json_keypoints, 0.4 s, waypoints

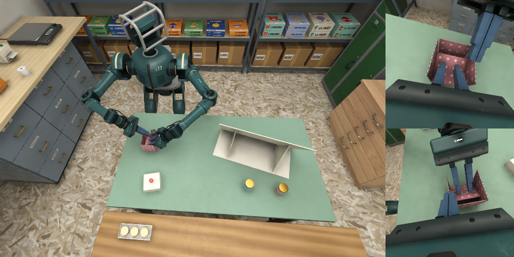R 522 31 939, 1 71 -70, 100 1 2, 0. L 562 58 903, 1 -77 -64, -100 -1 -1, 20. Base. Camera 1032 356 1805, -54 -6 -84, -6 100 -3
{"right": {"points": [521.3, -54.6, 1024.0, 512.1, 30.6, 939.3, 532.4, 30.7, 939.7]}, "left": {"points": [561.6, 150.4, 980.1, 542.4, 58.2, 903.0, 582.6, 58.4, 903.2]}, "base": [0.0, 0.0, 0.000]}

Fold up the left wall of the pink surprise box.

{"right": {"points": [521.6, -54.5, 1022.0, 512.3, 30.7, 937.3, 532.6, 30.8, 937.6]}, "left": {"points": [560.0, 175.3, 1000.1, 540.8, 83.2, 923.0, 581.0, 83.4, 923.2]}, "base": [0.1, -0.1, 0.000]}
